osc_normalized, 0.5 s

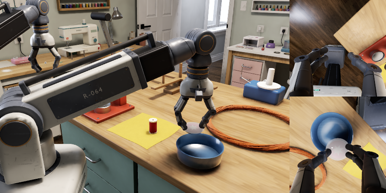R 199 -606 985, 0 0 -100, 6 100 0, 35, tips 0 -25 145, 12 27 147, -12 28 146. L 573 -49 1058, 0 0 -100, 0 -100 0, 50, tips 0 35 146, 12 -33 147, -12 -33 147. Camera -485 -453 1346, 93 -1 -37, -1 -100 0

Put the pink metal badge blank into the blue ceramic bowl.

[-0.086, -0.090, -0.085, -0.003, -0.006, 0.000, 0.67, 0.000, -0.028, 0.007, 0.000, 0.019, 0.003, 0.000, 0.019, 0.003, -0.004, 0.000, 0.000, 0.000, 0.000, 0.000, 0.20, 0.000, 0.000, 0.000, 0.000, 0.000, 0.000, 0.000, 0.000, 0.000]
